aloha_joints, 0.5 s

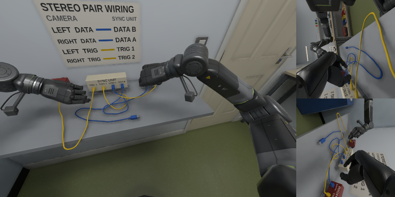R joints 82 49 -51 117 -103 66 139, 515 -122 133, 71 0 -71, 0 100 0, 10, tips 15 29 124, 15 65 125, 6 44 74, -10 40 66, -22 39 60. L joints 103 54 -92 89 145 -62 -127, 537 154 83, 56 -51 -66, 67 74 0, 13, tips 15 -27 124, 15 -67 126, 6 -44 74, -10 -41 66, -21 -39 60. Torso joints 229. Base. Camera 129 -21 395, 73 -20 -65, -24 -97 3
[1.798, 0.947, -1.605, 1.547, 2.526, -1.073, -2.219, 0.14, 0.015, -0.027, 0.124, 0.015, -0.067, 0.126, 0.006, -0.044, 0.074, -0.010, -0.041, 0.066, -0.021, -0.039, 0.060, 1.426, 0.853, -0.888, 2.044, -1.792, 1.158, 2.434, 0.11, 0.015, 0.029, 0.124, 0.015, 0.065, 0.125, 0.006, 0.044, 0.074, -0.010, 0.040, 0.066, -0.022, 0.039, 0.060, 0.229, 0.000, 0.000, 0.000]

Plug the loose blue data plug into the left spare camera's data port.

[1.677, 0.726, -1.452, 1.485, 2.522, -1.290, -2.343, 0.14, 0.015, -0.027, 0.124, 0.016, -0.066, 0.126, 0.006, -0.044, 0.074, -0.010, -0.041, 0.065, -0.021, -0.039, 0.060, 1.423, 0.854, -0.889, 2.044, -1.793, 1.156, 2.433, 0.10, 0.015, 0.029, 0.124, 0.015, 0.065, 0.125, 0.006, 0.044, 0.074, -0.010, 0.040, 0.065, -0.021, 0.039, 0.060, 0.230, 0.000, 0.000, 0.000]
